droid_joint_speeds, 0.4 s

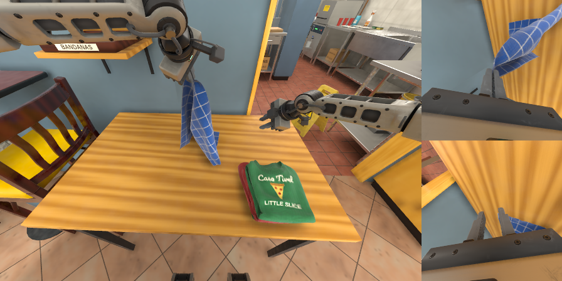R joints 87 48 -104 80 -89 36 -59, 615 -231 139, 51 33 -79, -85 9 -52, 28. L joints 113 26 -97 99 -109 75 -43, 553 61 362, 67 -4 -74, -64 48 -61, 2. Torso joints 449. Base. Head 0 45. Camera 121 0 525, 71 0 -71, 0 -100 0

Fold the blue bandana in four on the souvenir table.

[0.00, 0.00, 0.00, 0.00, 0.00, 0.00, 0.00, 0.75, 0.21, 0.18, 0.22, 0.18, 0.04, 0.17, 0.45, 0.97, 0.000, 0.000, 0.000, 0.000, 0.00, 0.00]
